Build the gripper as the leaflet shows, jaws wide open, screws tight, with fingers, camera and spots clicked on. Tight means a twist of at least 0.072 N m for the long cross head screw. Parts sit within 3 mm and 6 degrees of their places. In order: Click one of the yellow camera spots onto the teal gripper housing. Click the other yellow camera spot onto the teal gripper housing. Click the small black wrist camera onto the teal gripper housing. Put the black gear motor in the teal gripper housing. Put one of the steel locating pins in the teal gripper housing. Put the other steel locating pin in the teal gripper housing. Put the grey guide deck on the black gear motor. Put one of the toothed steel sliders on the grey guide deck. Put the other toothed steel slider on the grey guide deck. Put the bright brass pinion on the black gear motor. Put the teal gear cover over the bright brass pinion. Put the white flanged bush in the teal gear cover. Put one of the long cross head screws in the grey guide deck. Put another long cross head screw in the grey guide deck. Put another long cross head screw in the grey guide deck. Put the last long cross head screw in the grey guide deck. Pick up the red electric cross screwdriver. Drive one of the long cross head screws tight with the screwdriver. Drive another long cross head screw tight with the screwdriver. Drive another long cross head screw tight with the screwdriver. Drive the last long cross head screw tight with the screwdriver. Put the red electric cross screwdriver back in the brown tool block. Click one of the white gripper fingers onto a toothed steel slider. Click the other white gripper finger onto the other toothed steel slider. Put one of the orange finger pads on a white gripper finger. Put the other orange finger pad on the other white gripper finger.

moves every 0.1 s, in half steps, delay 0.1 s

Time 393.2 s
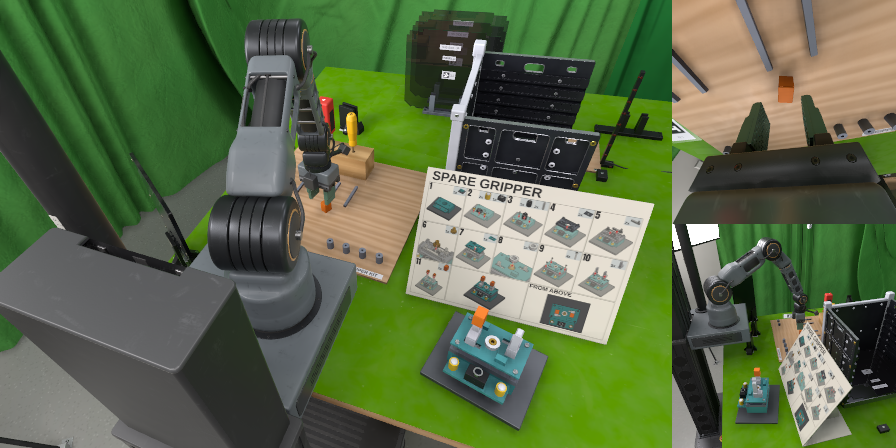C545 R474699473500600500584500446041e469576430

R500508500500514500500
R499514498500528500500
R498518499500538500500
R498524499500534500500
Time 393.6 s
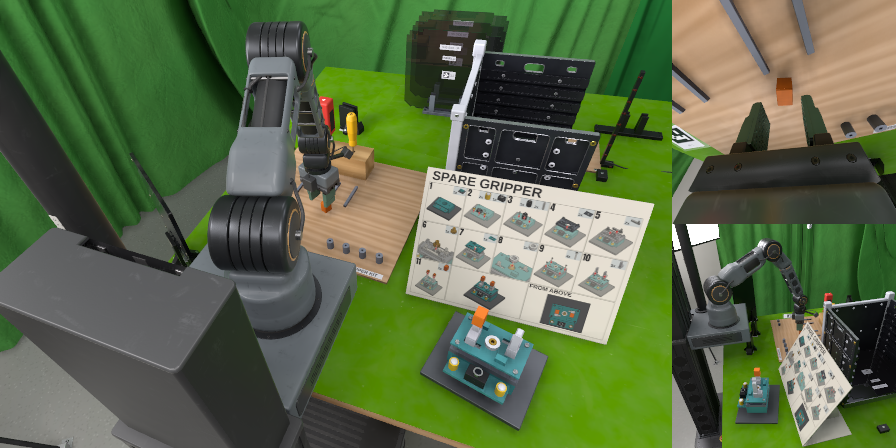C545 R474701472500600499576500434041e469577430

R498534501500518500500
R500536500
R500530500
R499518498500500500460
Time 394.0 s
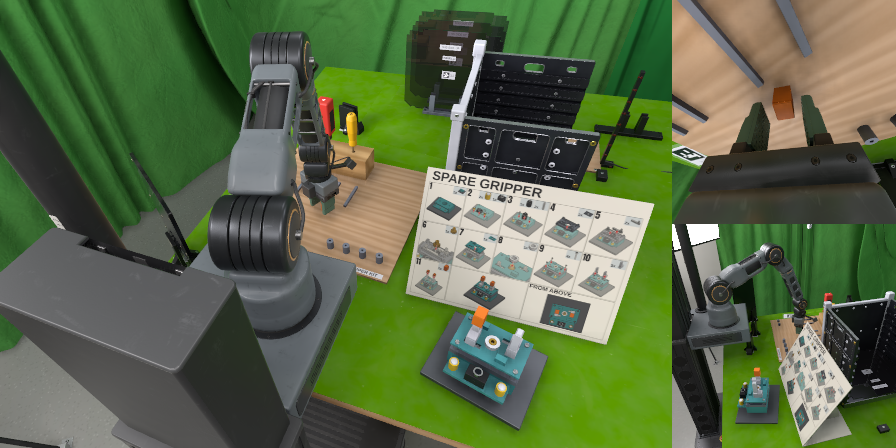C545 R473707472500600499567500426041e469582433

R499508498
hold
hold
hold
